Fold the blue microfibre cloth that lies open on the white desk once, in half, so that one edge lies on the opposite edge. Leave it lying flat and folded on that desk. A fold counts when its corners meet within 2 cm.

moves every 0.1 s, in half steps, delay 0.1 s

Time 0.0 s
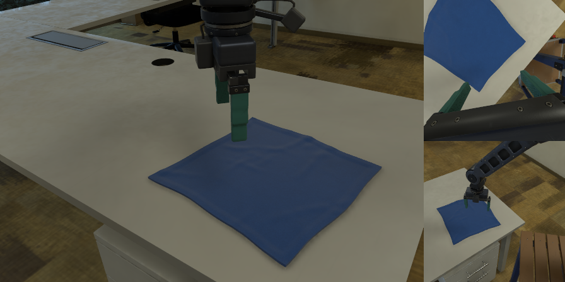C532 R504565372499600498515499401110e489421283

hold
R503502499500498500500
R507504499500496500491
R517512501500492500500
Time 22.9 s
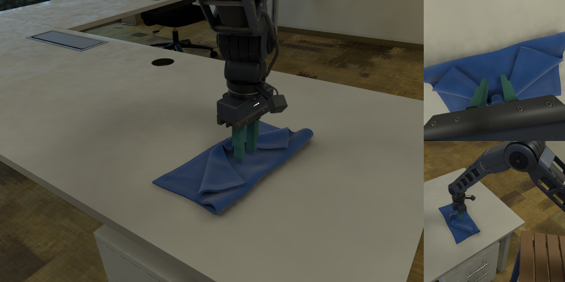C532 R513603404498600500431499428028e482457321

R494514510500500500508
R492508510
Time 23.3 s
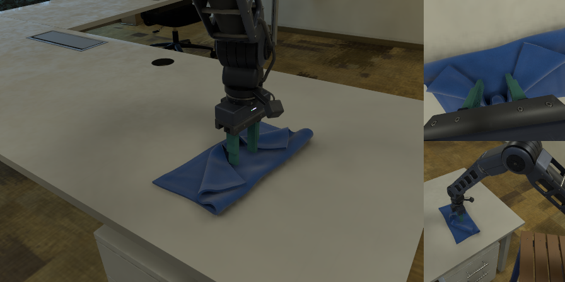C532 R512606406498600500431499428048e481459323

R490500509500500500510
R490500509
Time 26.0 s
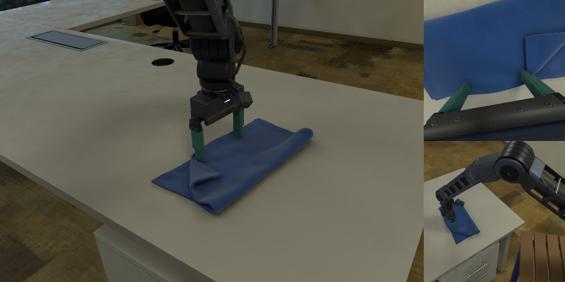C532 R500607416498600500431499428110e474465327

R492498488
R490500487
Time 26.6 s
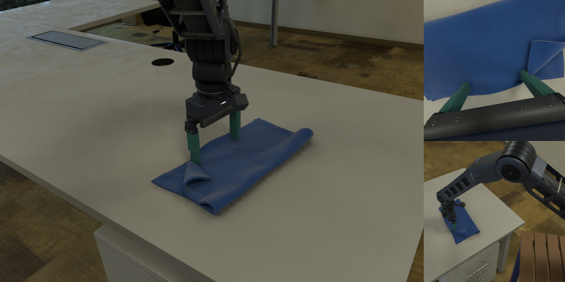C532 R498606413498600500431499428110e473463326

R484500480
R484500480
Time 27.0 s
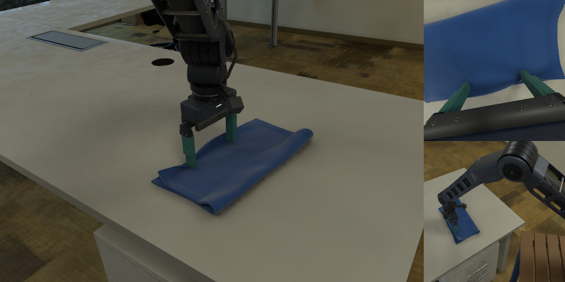C532 R495606410498600500431499428110e472461324

R486500486
R486500486
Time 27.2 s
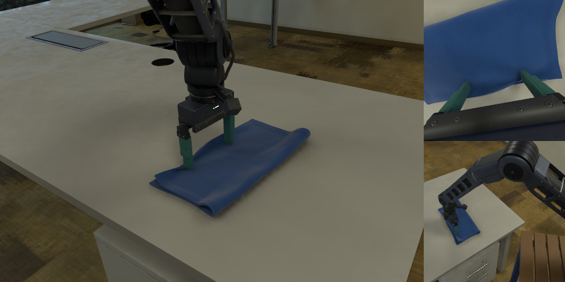C532 R494606409498600500431499428110e471460324

R488500486
R489500489
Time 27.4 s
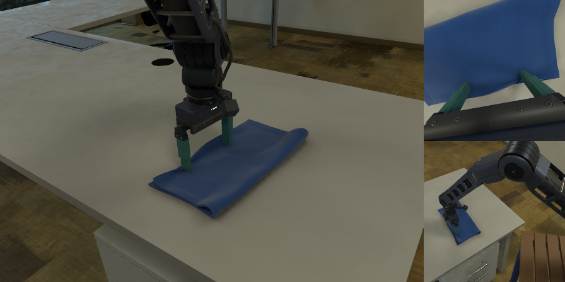C532 R493606408498600500431499428110e471459323

R494500493
hold
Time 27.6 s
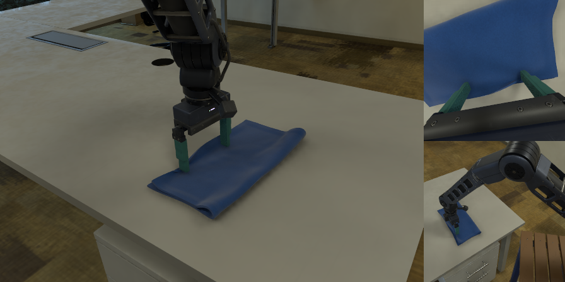C532 R492606407498600500431499428110e470459323

hold
hold
R497498501
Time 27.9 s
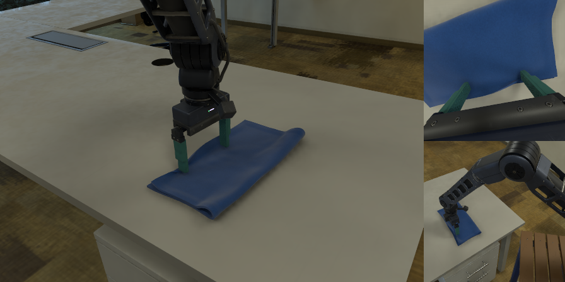C532 R492606407498600500431499428110e470458323

R495496502
R491496505
R490494509
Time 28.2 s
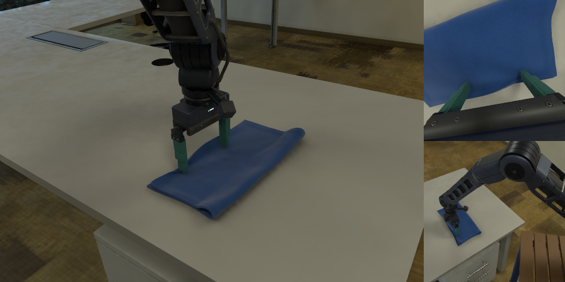C532 R492606407498600500431499428110e470458323

R489492511
R488490512
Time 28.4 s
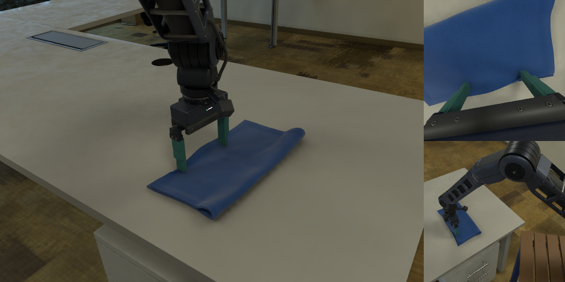C532 R491606408498600500431499428110e469459323

R488486514
R485482515
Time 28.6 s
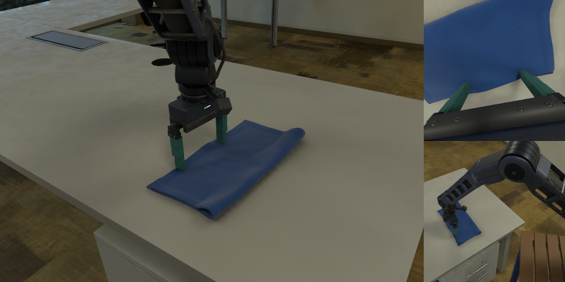C532 R490605408498600500431499428110e469459323

R485474515
R485464515
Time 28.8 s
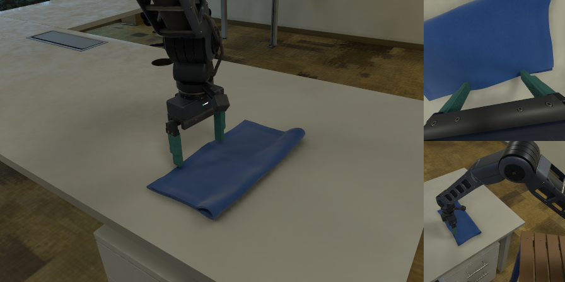C532 R489604410498600500431499428110e468459323

R485450515
R488438514
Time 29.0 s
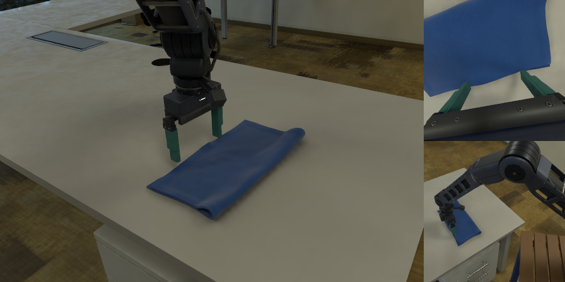C532 R488602411498600500431499428110e467458322

R489424511
R492416508
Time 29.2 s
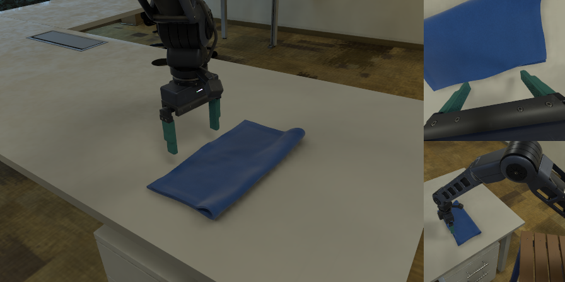C532 R487597412498600500431499428110e466456321

R494410504
R495412502
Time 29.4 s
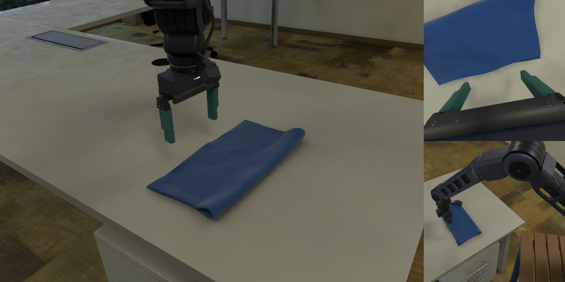C532 R486591413498600500431499428110e466453319

R496422500
R497432501
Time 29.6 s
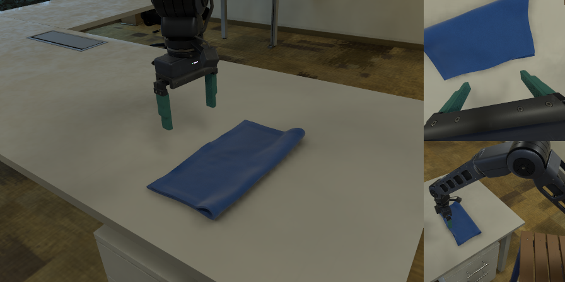C532 R486584413498600500431499428110e465450316

R498448499
R497462501
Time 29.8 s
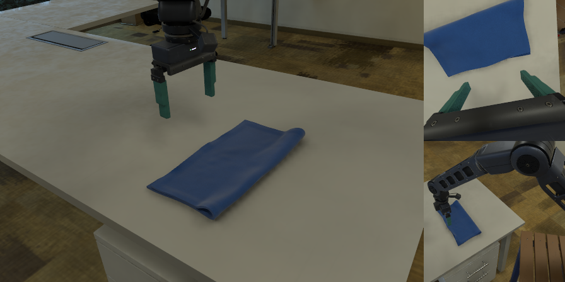C532 R485578413498600500431499428110e465447313

R498478499
hold
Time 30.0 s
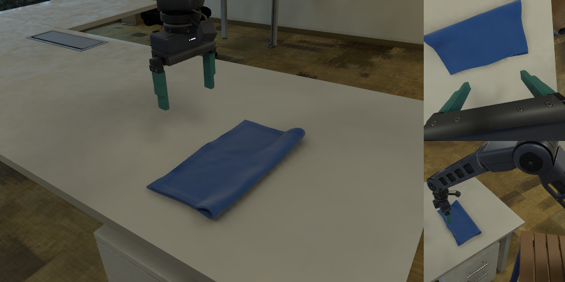C532 R485574413498600500431499428110e465445312

hold
hold
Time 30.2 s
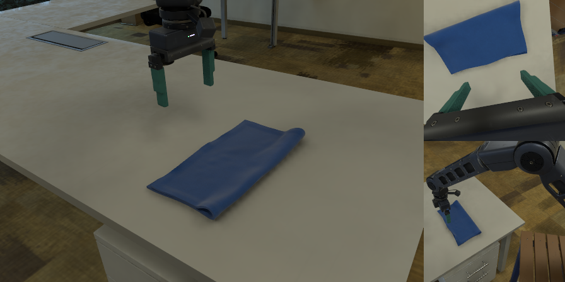C532 R485573413498600500431499428110e465445312

hold
hold
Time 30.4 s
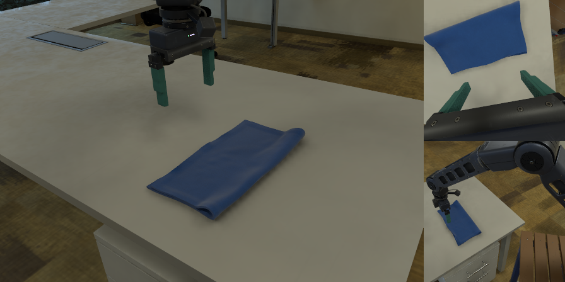C532 R485573413498600500431499428110e465445311

hold
hold
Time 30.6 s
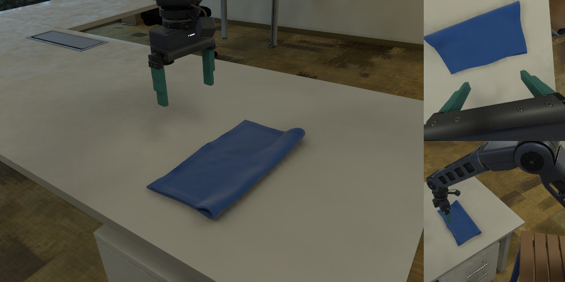C532 R485573413498600500431499428110e465445311

hold
hold
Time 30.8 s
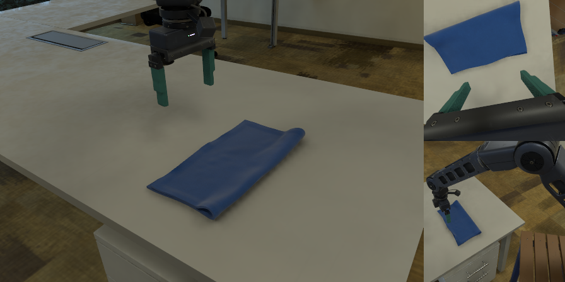C532 R485573413498600500431499428110e465445311

hold
hold
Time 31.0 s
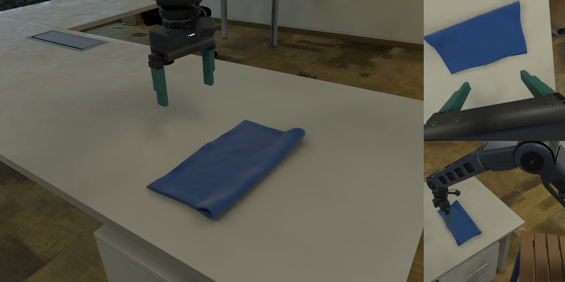C532 R485573413498600500431499428110e465445311

done
